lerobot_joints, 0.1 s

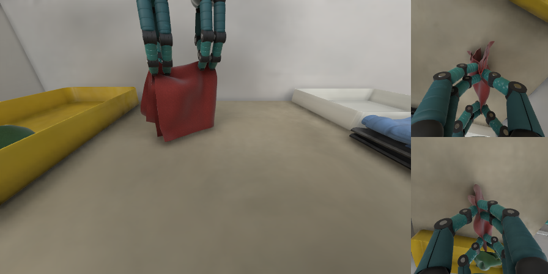R joints 118 39 -70 86 96 -96 -124, 516 -1 149, 0 0 -100, -95 -31 -1, 0, tips 0 -11 146, 12 4 146, -12 7 146. L joints 110 53 -63 105 96 -99 -83, 478 83 142, 0 0 -100, 94 34 0, 1, tips 0 12 144, 12 -10 145, -12 -3 146. Torso joints 385. Base. Head 0 29. Camera 187 0 156, 88 0 -48, 0 -100 0
{"right_j1.pos": 118.0, "right_j2.pos": 38.9, "right_j3.pos": -70.0, "right_j4.pos": 86.4, "right_j5.pos": 95.8, "right_j6.pos": -96.0, "right_j7.pos": -124.2, "right_grip.pos": 0, "right_thumb_x.pos": 0.0, "right_thumb_y.pos": -11.2, "right_thumb_z.pos": 145.5, "right_index_x.pos": 11.5, "right_index_y.pos": 3.8, "right_index_z.pos": 146.3, "right_middle_x.pos": -11.5, "right_middle_y.pos": 7.1, "right_middle_z.pos": 145.9, "left_j1.pos": 109.9, "left_j2.pos": 52.8, "left_j3.pos": -63.4, "left_j4.pos": 104.6, "left_j5.pos": 95.6, "left_j6.pos": -98.8, "left_j7.pos": -83.0, "left_grip.pos": 1, "left_thumb_x.pos": 0.0, "left_thumb_y.pos": 12.0, "left_thumb_z.pos": 144.2, "left_index_x.pos": 11.5, "left_index_y.pos": -9.9, "left_index_z.pos": 144.7, "left_middle_x.pos": -11.5, "left_middle_y.pos": -3.0, "left_middle_z.pos": 145.8, "t1.pos": 385.4, "forward.pos": 0.0, "left.pos": 0.0, "turn_left.pos": 0.0, "pan.pos": 0.1, "tilt.pos": 28.6}

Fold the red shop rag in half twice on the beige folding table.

{"right_j1.pos": 118.7, "right_j2.pos": 39.1, "right_j3.pos": -69.5, "right_j4.pos": 86.1, "right_j5.pos": 96.4, "right_j6.pos": -96.8, "right_j7.pos": -124.3, "right_grip.pos": 0, "right_thumb_x.pos": 0.0, "right_thumb_y.pos": 1.4, "right_thumb_z.pos": 139.8, "right_index_x.pos": 11.5, "right_index_y.pos": -5.6, "right_index_z.pos": 142.3, "right_middle_x.pos": -11.5, "right_middle_y.pos": -0.8, "right_middle_z.pos": 142.5, "left_j1.pos": 110.6, "left_j2.pos": 53.0, "left_j3.pos": -62.8, "left_j4.pos": 104.8, "left_j5.pos": 96.5, "left_j6.pos": -99.5, "left_j7.pos": -82.6, "left_grip.pos": 0, "left_thumb_x.pos": 0.0, "left_thumb_y.pos": -8.4, "left_thumb_z.pos": 133.3, "left_index_x.pos": 11.5, "left_index_y.pos": 2.0, "left_index_z.pos": 139.5, "left_middle_x.pos": -11.5, "left_middle_y.pos": 14.0, "left_middle_z.pos": 137.6, "t1.pos": 385.3, "forward.pos": 0.0, "left.pos": 0.0, "turn_left.pos": 0.0, "pan.pos": 0.1, "tilt.pos": 28.7}
